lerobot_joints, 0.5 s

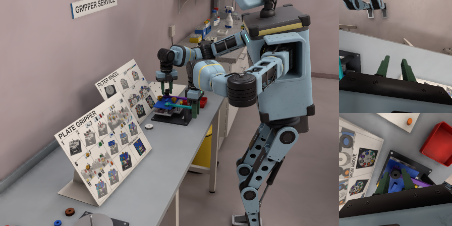R joints 71 18 -59 81 57 -103 116, 519 -114 111, 0 0 -100, -91 -41 0, 33. L joints 94 63 -89 128 -96 88 51, 352 272 173, 0 0 -100, 25 97 0, 33. Torso joints 498. Base. Camera 336 1596 828, 9 -89 -44, -100 -9 -1
{"right_j1.pos": 71.2, "right_j2.pos": 18.1, "right_j3.pos": -58.6, "right_j4.pos": 80.6, "right_j5.pos": 57.0, "right_j6.pos": -103.0, "right_j7.pos": 116.5, "right_grip.pos": 30, "left_j1.pos": 94.2, "left_j2.pos": 63.4, "left_j3.pos": -88.5, "left_j4.pos": 128.2, "left_j5.pos": -96.4, "left_j6.pos": 88.0, "left_j7.pos": 50.6, "left_grip.pos": 30, "t1.pos": 498.1, "forward.pos": 0.0, "left.pos": 0.0, "turn_left.pos": 0.0}

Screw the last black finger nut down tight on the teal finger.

{"right_j1.pos": 80.3, "right_j2.pos": 25.6, "right_j3.pos": -64.8, "right_j4.pos": 84.6, "right_j5.pos": 68.4, "right_j6.pos": -102.2, "right_j7.pos": 103.3, "right_grip.pos": 30, "left_j1.pos": 94.3, "left_j2.pos": 63.4, "left_j3.pos": -88.5, "left_j4.pos": 128.3, "left_j5.pos": -96.4, "left_j6.pos": 88.0, "left_j7.pos": 50.7, "left_grip.pos": 30, "t1.pos": 497.9, "forward.pos": 0.0, "left.pos": 0.0, "turn_left.pos": 0.0}
